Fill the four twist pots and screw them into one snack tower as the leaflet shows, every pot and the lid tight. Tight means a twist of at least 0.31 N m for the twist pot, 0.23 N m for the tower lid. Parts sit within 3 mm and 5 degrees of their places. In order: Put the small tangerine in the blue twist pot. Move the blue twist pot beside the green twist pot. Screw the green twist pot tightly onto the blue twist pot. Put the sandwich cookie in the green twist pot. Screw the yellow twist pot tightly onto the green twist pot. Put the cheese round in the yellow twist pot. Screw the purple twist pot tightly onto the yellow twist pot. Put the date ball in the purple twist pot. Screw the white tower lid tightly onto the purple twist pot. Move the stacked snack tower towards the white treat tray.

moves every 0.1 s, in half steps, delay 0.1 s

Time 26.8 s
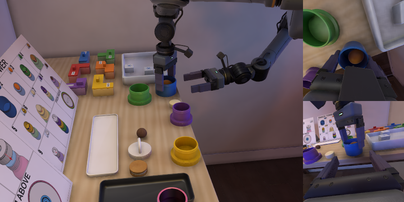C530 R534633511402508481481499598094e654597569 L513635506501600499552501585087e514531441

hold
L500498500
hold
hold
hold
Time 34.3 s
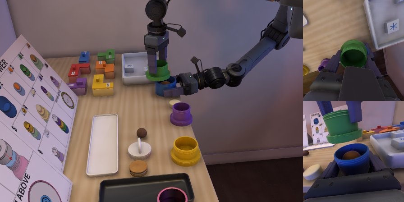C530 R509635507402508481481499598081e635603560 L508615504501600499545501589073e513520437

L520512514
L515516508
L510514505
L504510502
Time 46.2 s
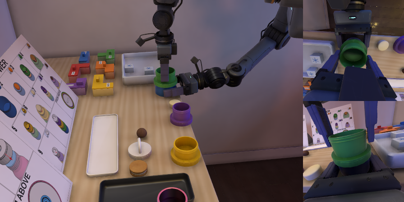C530 R508635507402508481481499598081e635604561 L513624508499600501498501400078e514525440

L500500500500500500497
hold
L500502500500500500497
hold
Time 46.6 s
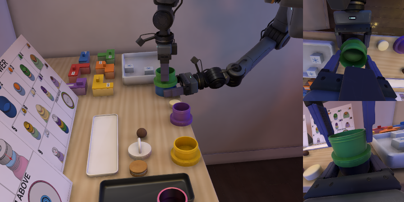C530 R509635507402508481481499598081e635604561 L513624508499600501498501400073e514525440

L500500500498500501497
hold
L499500498500500500497
hold
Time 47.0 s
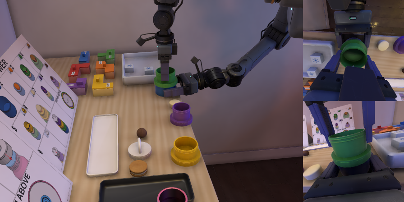C530 R509635507402508481481499598081e635604561 L513624508499600501498501400073e514525440

hold
hold
L502502499500522500500
L500500497500544500497
L500500497498550501500
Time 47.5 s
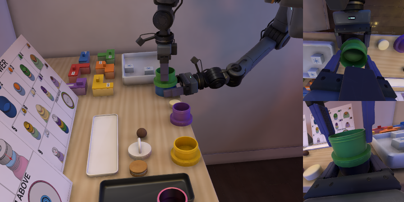C530 R508635507402508481481499598081e635604560 L513624508499600501486501401073e514524440

L499500498498552501500
L502500499500554500500
L502500499499554498500
L503500497497554500500
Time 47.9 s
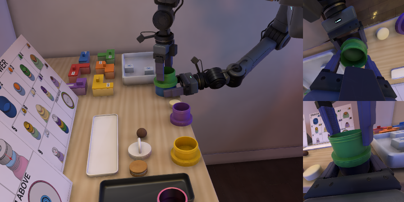C530 R509635506402508482482499598081e635604560 L513624508499600502455501411073e514522440

L503500497498556501500
L503500497500556500500
L500500497500556500500
L502500499498558501500e509478513
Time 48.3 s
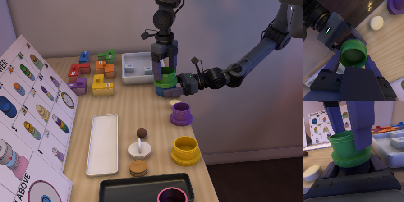C530 R509635507402508483483499599081e635605560 L513624508500600502425501434074e515519442

L502500499498556501500
L502502499497556500500
L500502497500554500506
L500502497498556501500
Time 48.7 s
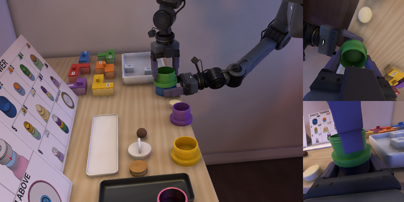C530 R508635507402508483483499598081e635604560 L514624508501600502404501473073e517514444

L502502499500550500506
L500502497500534500506
L500502500498516501506
hold
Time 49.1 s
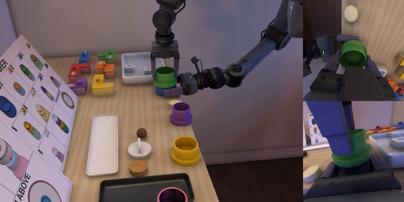C530 R508635507402508483483499599081e635604559 L514624507501600502400501500074e517512445

hold
hold
hold
L500500500500504500515
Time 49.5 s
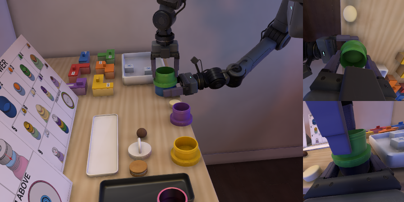C530 R508635507402508483483500599081e635604560 L514624507501600501400501501073e518512445

hold
hold
hold
hold
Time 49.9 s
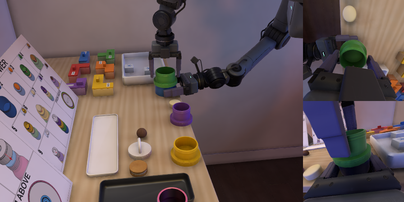C530 R509635507402508481481499598081e635604561 L514624507501600501400501502088e518512445

hold
L500492500
L501484502
L501474502500498500500
L501468502500496500500
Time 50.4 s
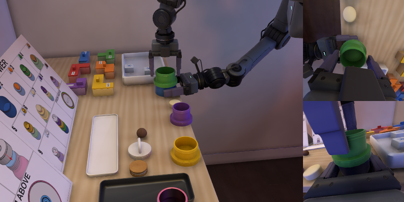C530 R509635507402508481481499598081e635604561 L514622507501600501400501502088e518510444

L500466500500494500500
L499468496500490500503
L497472487500482500500
L493476477500476500500
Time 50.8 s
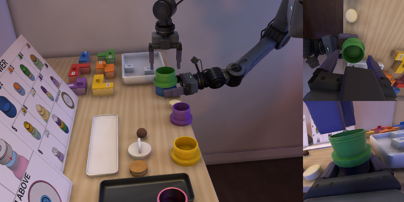C530 R509635507402508481481499598081e635604561 L514615507500600501400500497088e518507443

L494480468500470500500
L493482464500464500497e488488462
L493488461499462498500
L494492460499464498500
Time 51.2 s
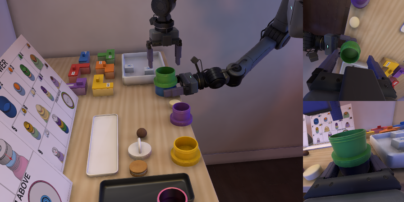C530 R509635507402508481481499598081e635604560 L512610500500600502404500471091e515504433

L496496461500466500500
L493500464500466500500
L491502465500468500496
L494502466500468500500
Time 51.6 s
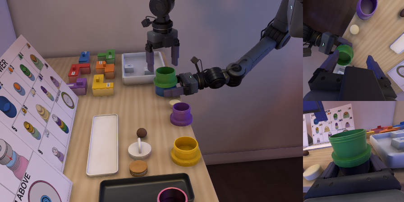C530 R509635507402508481481499598081e635604560 L511609491500600502416501446084e512505424

L494504466500468500500
L492504467500468500500
L494502468500468500500
L494502468500468500500
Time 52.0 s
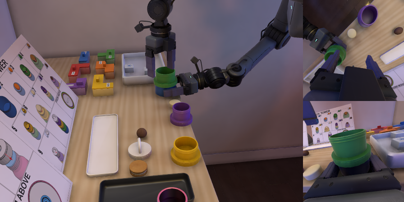C530 R509635507402508481481499598081e635604560 L509610484499600502432501427084e510507416

L495500467500468500503
L495500464499468498497e498498467
L493500464499468498500
L491500465500468500496
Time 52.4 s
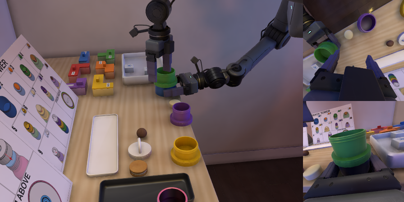C530 R509635507402508481481499598081e635604560 L508610476500600501452501412085e510507409

L492500467500468500497
L494502468500468500500
L495502470500468500500
L495502467500468500497
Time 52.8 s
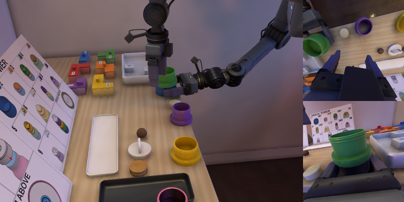C530 R509635507402508481481499598081e635604560 L506610469499600501476501403084e510509401

L491502465500468500500
L491502465500468500500
L491500465500468500500
L493500464500468500496
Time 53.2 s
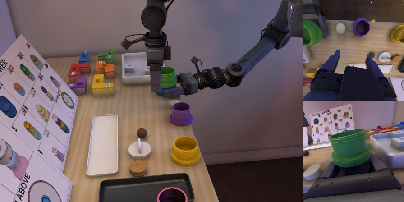C530 R509635507402508481481499598081e635604560 L504611462499600501501501400080e510510392

L494502466500468500500e505500472
Re501500502 L495504467499468498500
L492506467499468498500
L493504464498468501500
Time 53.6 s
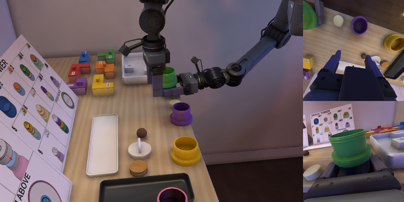C530 R508635507402508481481500598081e635604560 L502612454499600501526501403076e512512385

L490502464498468501500
L490504464500468500503
L491504465500468500500e511502467
L493504464500470500497
